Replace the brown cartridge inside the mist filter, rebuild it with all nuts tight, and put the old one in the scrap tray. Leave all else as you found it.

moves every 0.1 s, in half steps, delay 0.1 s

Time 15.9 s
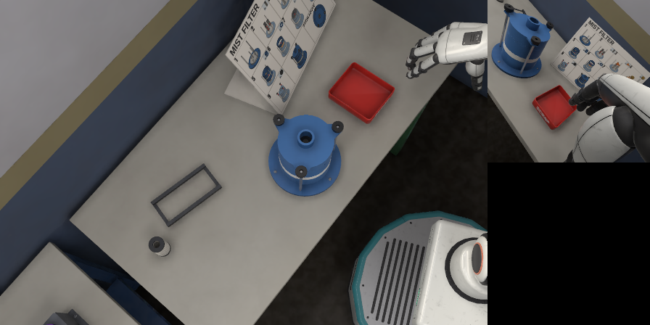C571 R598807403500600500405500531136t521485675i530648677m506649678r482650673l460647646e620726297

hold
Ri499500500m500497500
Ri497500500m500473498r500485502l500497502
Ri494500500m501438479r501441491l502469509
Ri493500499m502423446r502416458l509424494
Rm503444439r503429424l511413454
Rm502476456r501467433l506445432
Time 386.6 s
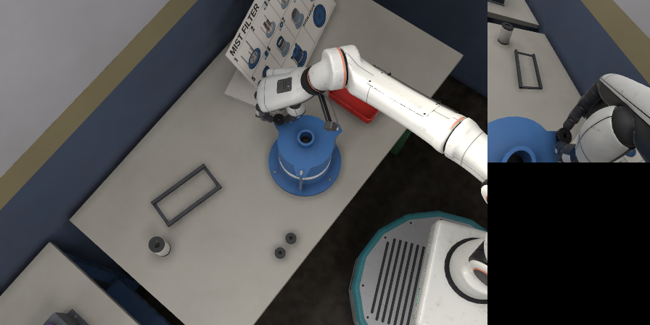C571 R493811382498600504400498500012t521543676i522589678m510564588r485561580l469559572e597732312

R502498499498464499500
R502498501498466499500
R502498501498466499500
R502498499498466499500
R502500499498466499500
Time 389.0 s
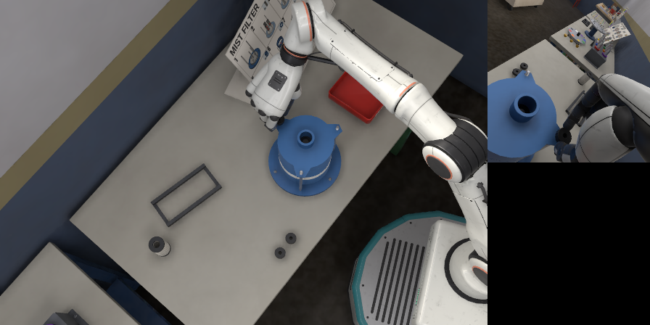C571 R493811383495600501439497421012t521543676i522589678m510564588r485561580l469559572e580749334

hold
hold
hold
hold
R501498498
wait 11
Rt501506499i501494499
Rt500501500i500499500
Rt500499500i500501500
Rt500499500i500501500
Rt500498500i500502500
Rt500498500i500503500
hold
Ri500503500m500499502r500499502l500499502
Rm500500503r501496505
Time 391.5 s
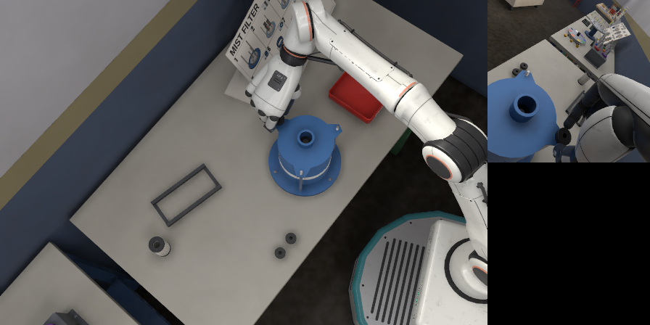C571 R493811382495600501439497421018t522540676i522593678m510564588r485561580l469559572e579749334

Rt500499500m499498512r500497509l501497507
Rm499498512r500499506l501498505
Rr500500504l502497505
Ri499500500m500500506r500500503l501499506
hold
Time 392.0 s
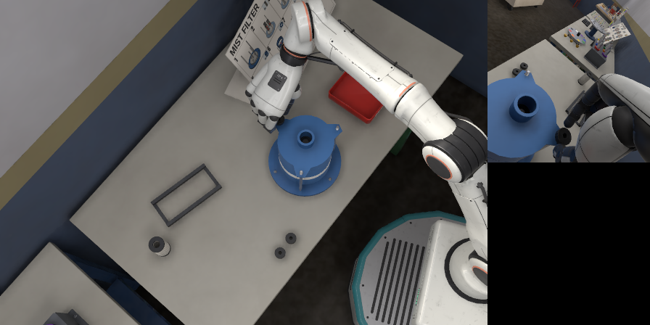C571 R493811382495600501439497421018t522539676i522595678m509561602r486558588l470555580e579749334

Rr500500503
Rm500501502r500500503
Rr500500503l500500501
hold
hold
R502498499500502500500t500496501i500503500
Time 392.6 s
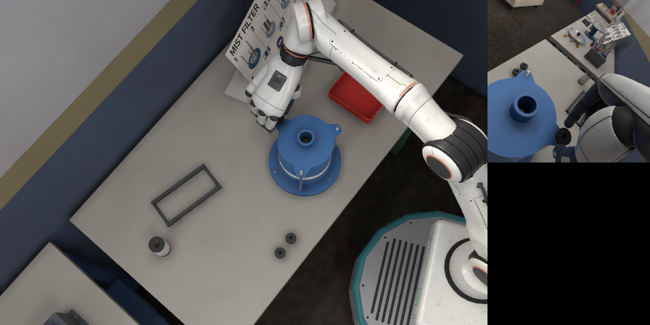C571 R493811382495600501439497421018t522539676i521595678m509562605r486557594l470555585e579749334

R502498499500506500500
R502498499500512500500
R501498498500518500500t500499500
R501498498500524500500
R502498499500528500500
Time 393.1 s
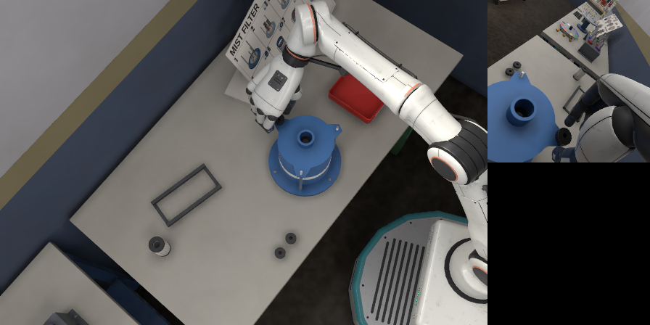C571 R493811382496600501428497430024t521535677i522598678m509562606r486557594l470555585e582745331

R504498499500532500500
R502498499500534500500
R502498499500534500500
R503498497500534500500
R503498497500534500500
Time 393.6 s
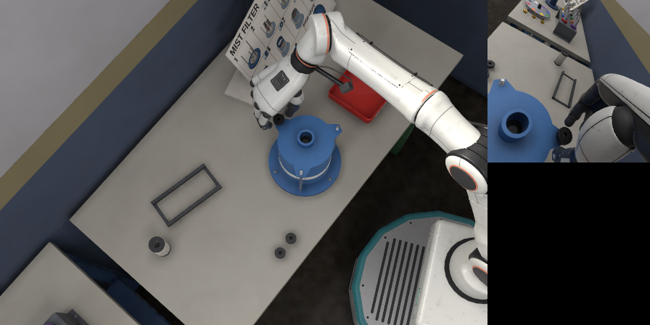C571 R493812382498600500410498456024t521535677i522598678m509562606r486557594l470555585e589739324

R502498499502536501500
R501498498502536499500
R501498496501534498500
R501498496500532500500
R502498499502530501500
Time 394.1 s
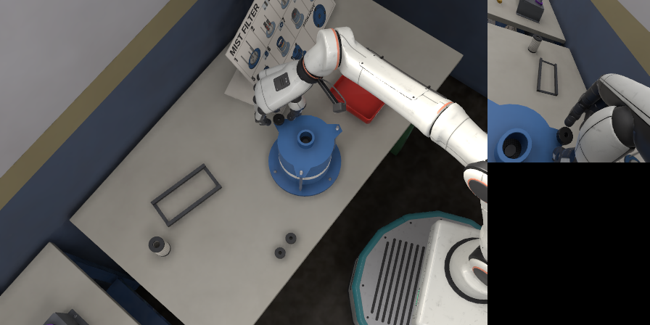C571 R493812382499600500401499488024t521535677i522598678m509562606r486557594l470555585e594734316

R502498499502524501500
R503498497500518500500
R502498499501514498500
R501498498502508499500
hold
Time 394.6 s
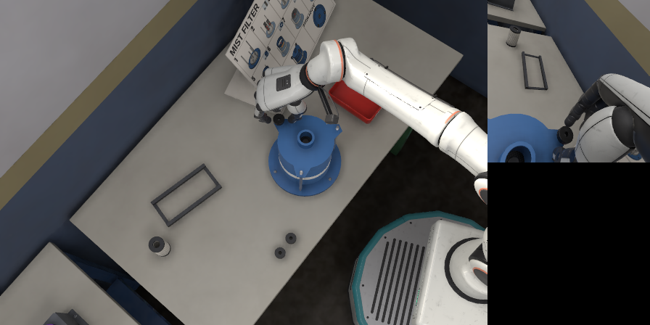C571 R493812382500600500400500505024t521535677i522598678m509562606r486557594l470555585e596732312

hold
hold
Rt500506500i500494500
hold
Rt500506500i500494500
Rt500505500i500494500
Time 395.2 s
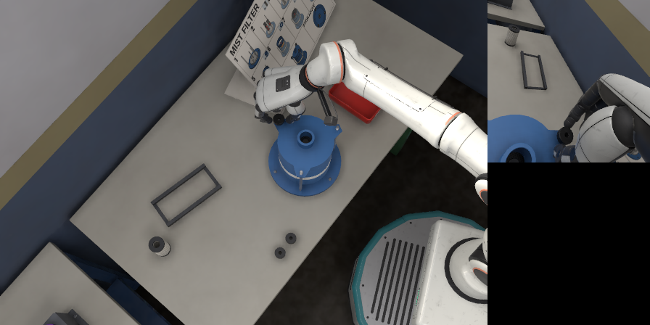C571 R493812382500600501400500505015t522541677i522592678m509562606r486557594l470555585e596732312

Rt500505500i500494500
Rt500505500i500498500
Rt500503499i500495498m500500499
Rt500506498i501491497m500500496r500500497l500501497
Rt501510497i502488497m500499495r500500496l501501496
Rm500500495r500500496
Rm500500495r500500496l501501496
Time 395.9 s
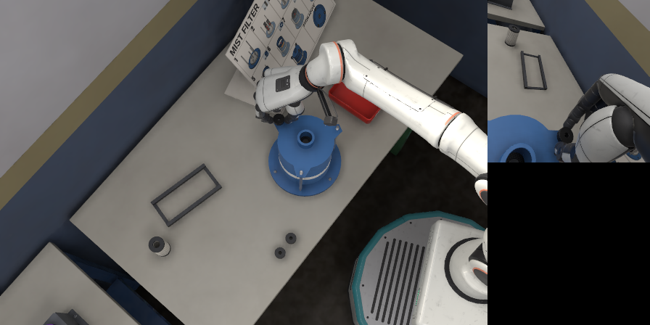C571 R493812382500600501400500505011t521543677i522589678m509562602r486557590l470556582e596732312

Ri501489497m500500496r500500496
Rm500500496r500501496l501501497
Rm500500496r500501496l500501497
hold
Rm500500496r500501496l500501497
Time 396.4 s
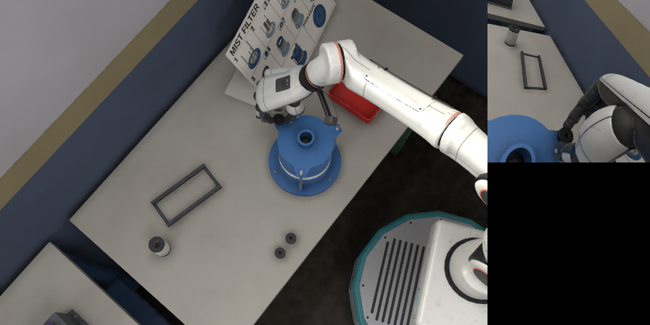C571 R493812382500600501400500505011t522544677i522589678m509563595r486558585l470558577e596732312

Rm500500496r500501496l500501497
hold
Rm500501497r499502498l500501498
hold
hold
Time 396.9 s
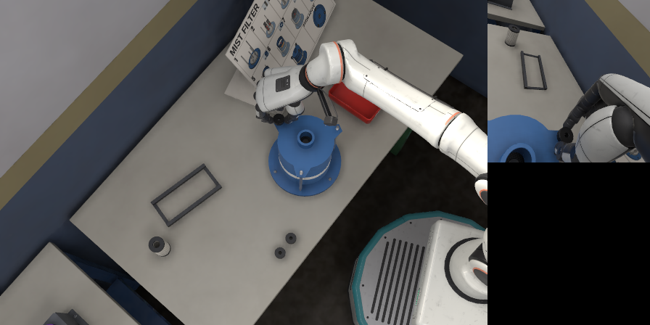C571 R493812382500600501400500505012t522544677i522589678m510564589r486560580l469560573e596732312

hold
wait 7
R502498499500494500500
R502498499500482500500
R502498501500472500500
R502498499498470499500
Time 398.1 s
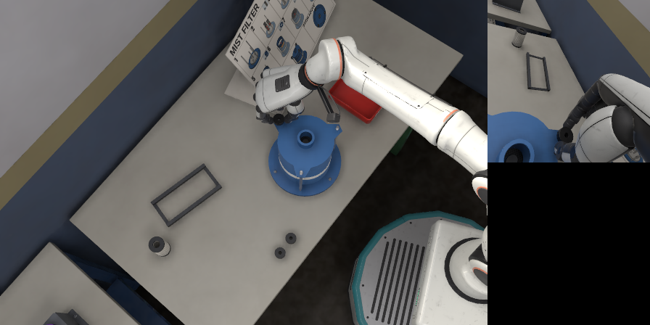C571 R493812382500600502400500492011t523544677i522589678m510564589r486560580l469560573e595733315

R502498499498470499500
R502498499498470499500
R502498499498470499500
R502498499500470500500
R501498498500470500500
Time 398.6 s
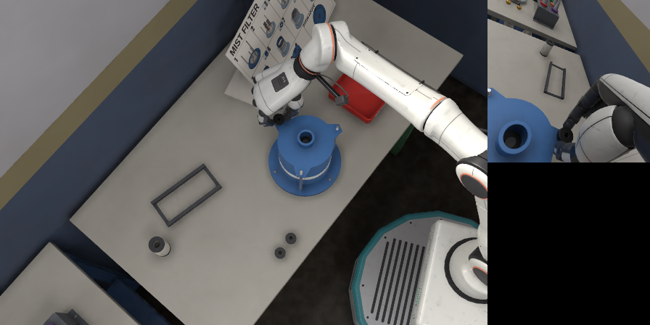C571 R493812382500600502407500464011t523544677i522589678m510564589r486560580l469560573e590737322

R500498500498470499500t499509497r500501499
R500498500498470499500
R502498499498470499500
R502498499499470498500
R502498499499470498500
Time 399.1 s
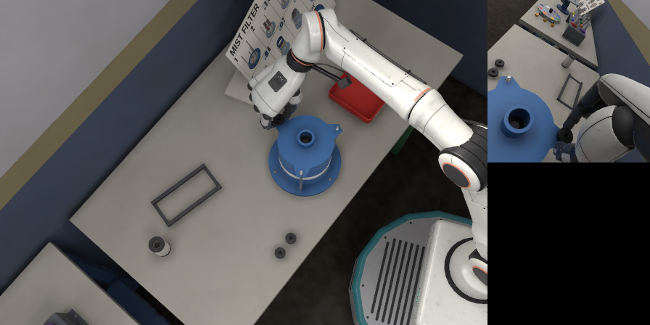C571 R493812382500600501421500438012t523543676i522589678m510564589r486561579l469560572e583743329

R501498498500470500500
R501498498500478500500
R501498498499490498500
hold
Rt498508498i502491497
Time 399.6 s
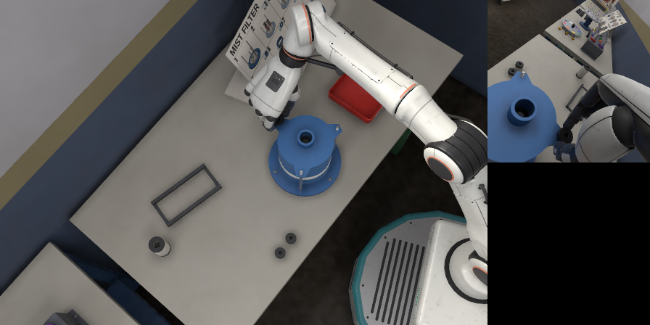C571 R493812382500600501432500427012t523543676i522589678m510564589r486561579l469560572e580748333

Rt497505499i501494498
Rt499503499i501497499
Rt501500500i499500500
Rt501500500i500501500
R502498499t500499500i499502500
Rt500498500i500502500
Ri500502500
Ri500502500m500500501r500500501l500500501
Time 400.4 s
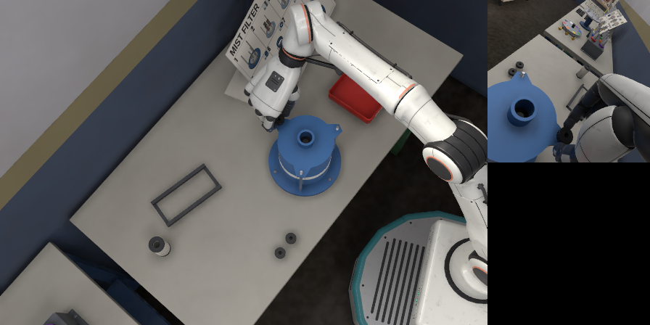C571 R493812382500600500432500427017t522540677i522592678m510564589r486561580l469560572e579748333

Rm500500503r500499502l500500504
Rt499500500m500498510r500497509l501497507
Rm499499507r500498506l500498504
Rm500497507r500496506l501497507
Rm500498505r500498505l501498505
Rm500499505
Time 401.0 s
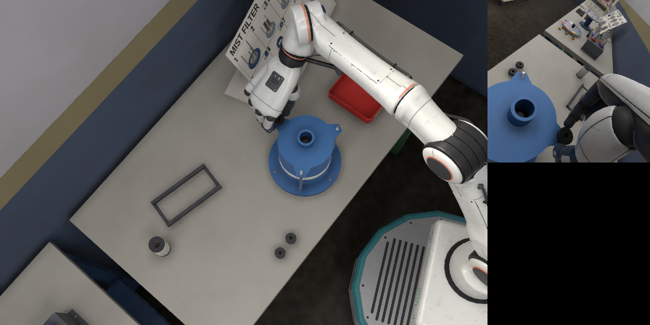C571 R493812382500600500432500427016t522540677i522594678m509560599r486557588l469556581e579748333

Rr500500503l500500502
Rm499501502r500501502l500500502
Rm499501502r500501502
Rm500501502
Rm500501502
Rm500501502
hold
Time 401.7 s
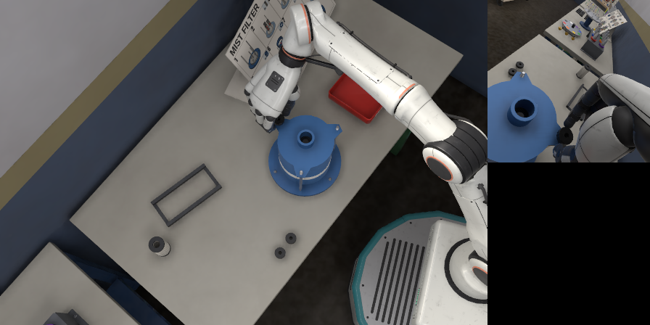C571 R493812382500600500432500427017t522540677i522594678m509561605r486557593l470555585e579748333

R501498498500506500500
R501498498500520500500
R502498499502530501500
R502496499501532502500
R503496497501532502500
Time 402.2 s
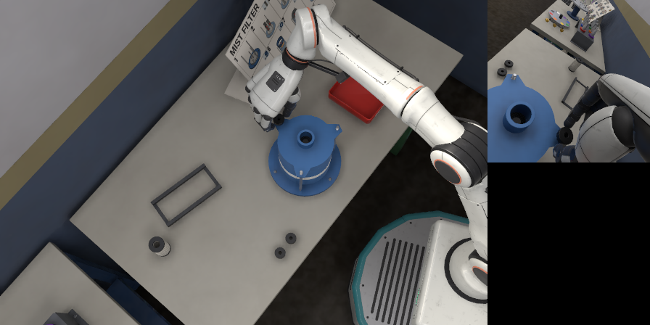C571 R493812382500600500419501441017t522540677i522594678m509561605r486557593l470555585e584743329

R502498499501530502500
R501498498501532502500
R502498499502534501500
R503496497502534501500
R502496499501534502500
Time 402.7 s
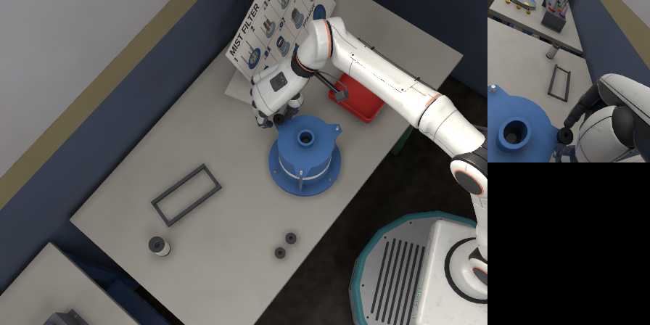C571 R493812382501600500405501469017t522540677i522594678m509561605r486557593l470555585e590737321

R501496498501534502500
R502498499502536501500
R502498499502538501500
R502496499502538501500
R503496497502540501500
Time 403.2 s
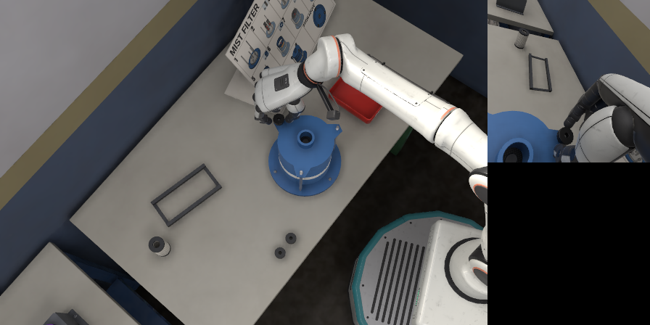C571 R492812382501600500400501503017t522540677i522594678m509561605r486557593l470555585e596732313

R501498496502540501500
R502498499504540501500
R502496499504538501500
R501496498502538501500
R501498498502538501500
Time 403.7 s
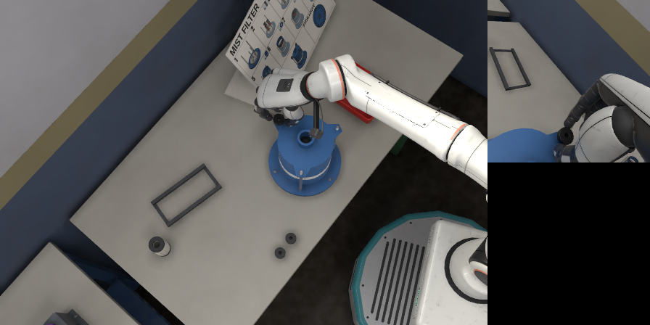C571 R492812382500600500409500540017t522540677i522594678m509561605r486557593l470555585e600729306

R501498498502536499500
R502498499502532499500
R502498499502528499500
R501498498502524501500
R500498500502524501500
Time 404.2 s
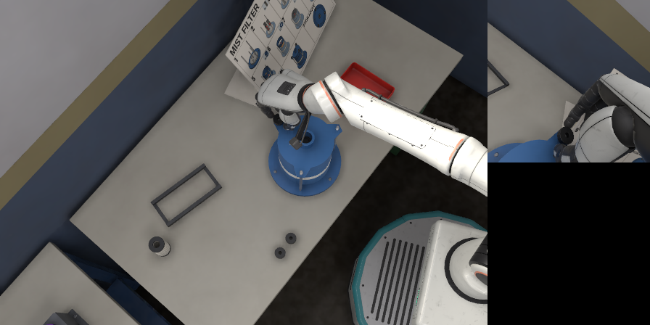C571 R492812382500600500424499566017t522540677i522594678m509561605r486557593l470555585e601728302

R502498499501524498500
R502498499501524498500
R502498501501526498500
R501500498501528498500
R501500498500532500500
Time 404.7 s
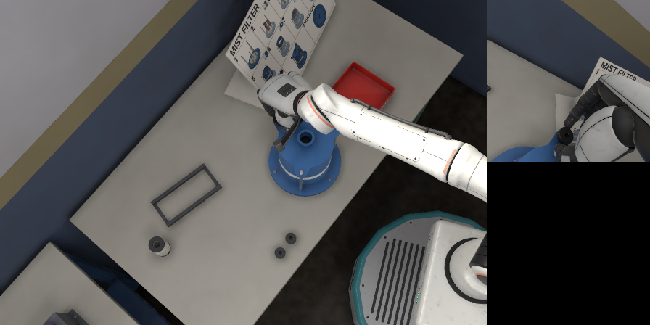C571 R492812382500600500443500582017t522540677i522594678m509561605r486557593l470555585e600729301

R501498498502534501500
R502498501502534499500
R502498499501534498500
R502500499499534498500
R501500498501534498500
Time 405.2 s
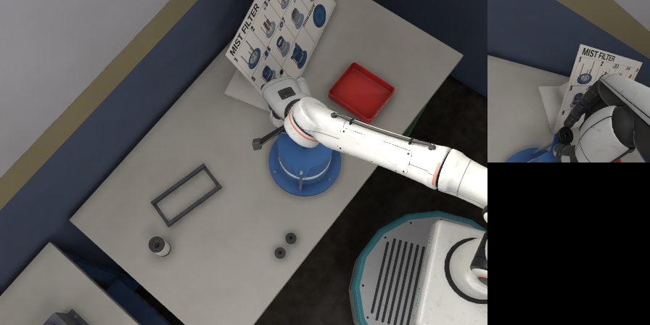C571 R492812382500600500473500596017t522540677i522594678m509561605r486557593l470555585e595730302

R502500501501534498500
R502498499501536498500
R502498499501536498500
R501500498499536498500
R501500498499534498500
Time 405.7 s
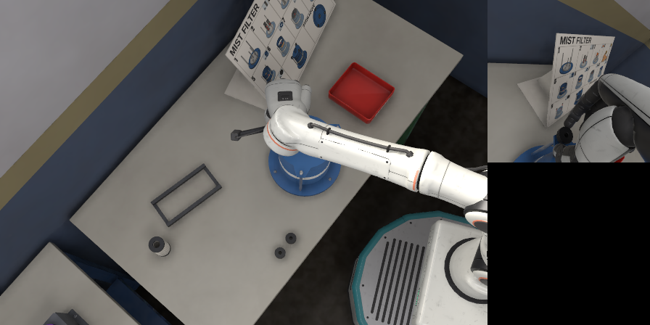C571 R492812383500600501508499600017t522540677i522594678m509561605r486557593l470555585e587733304

R502500499499532498500
R502500499498532499500
R502500501500532500500
R502500499501532498500
R502500499499532498500
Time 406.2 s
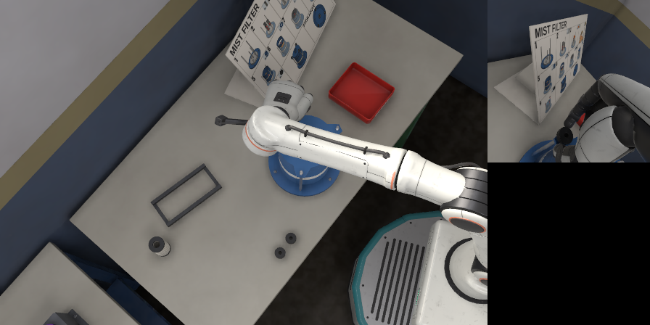C571 R492812383500600501538499593017t522540677i522594678m509561605r486557593l470555585e579737307

R502500499498530499500
R502500499498530499500
R502500499498530499500
R502500501499530498500
R502500501499526498500
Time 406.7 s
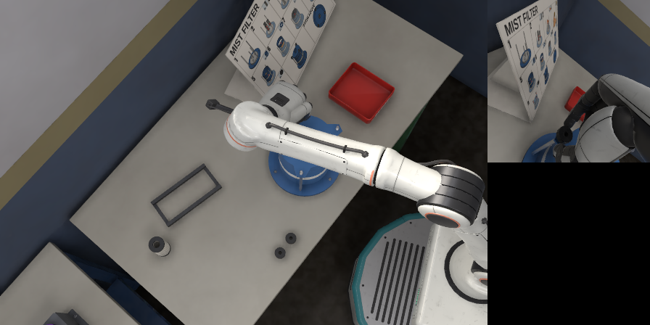C571 R492812383500600501563499577017t522540677i522594678m509561605r486557593l470555585e570743311

hold
hold
R502498499500500500500
hold
R502500499
hold
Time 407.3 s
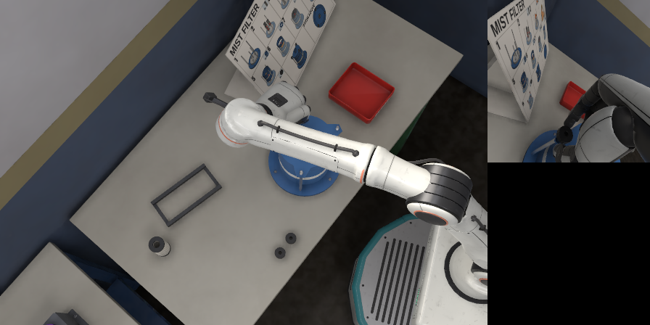C571 R492812383500600500568499573017t522540677i522594678m509561605r486557593l470555585e568745312

hold
Rt500502500i500498500
Rt500505500i500494500
R502498501
Rt500504500i500499500
Rt499500500i500496499
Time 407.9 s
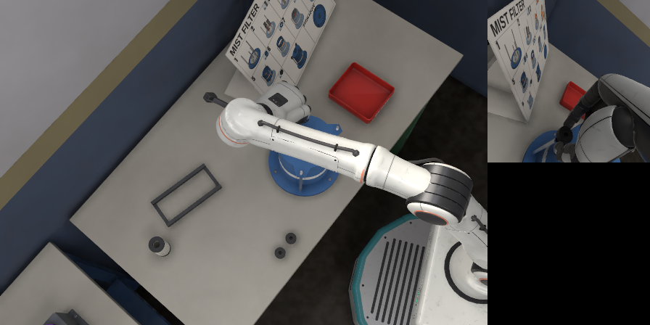C571 R492812383500600500568499573012t521543677i522591679m509562605r486557593l470555585e568745312

R502498499t500504499i501493498m500500499r500500499l501500499
Rt500507498i501489497m500500496r500500496l501500496
Rt501510498i502487497m500499495
Rm500500495r500500496l501501496
Rm500500495r500500496l501501496
Rm500500495r500500496
Rm500500496r500501496l500501497
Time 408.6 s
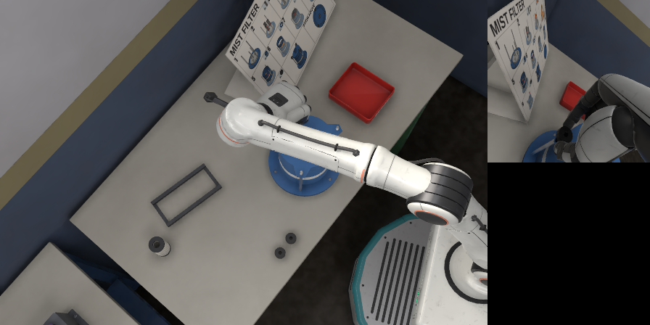C571 R492812383500600500568499573010t521544677i522590679m509562598r486557587l471556579e568745312

Rm500500496r500501496l500501497
Rm500500496r500501496l500501497
Rm500500496r499501496l500501497
Rm500501496l500501497
hold
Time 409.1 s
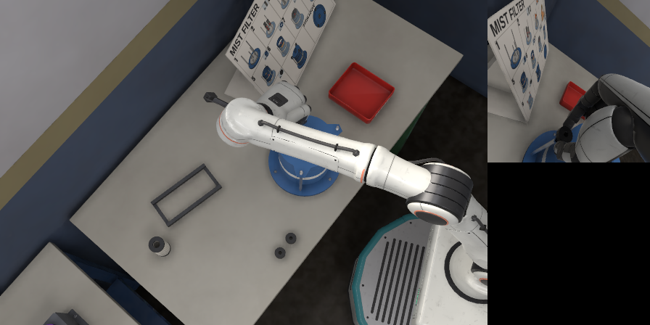C571 R492812383500600500568499573010t522544677i522590679m509562592r486558581l470558574e568745312

Rm500502498r500502499l500501498
R502498501
hold
Rt501509497r499502499
hold
hold
R502498499
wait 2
R502498499500496500500
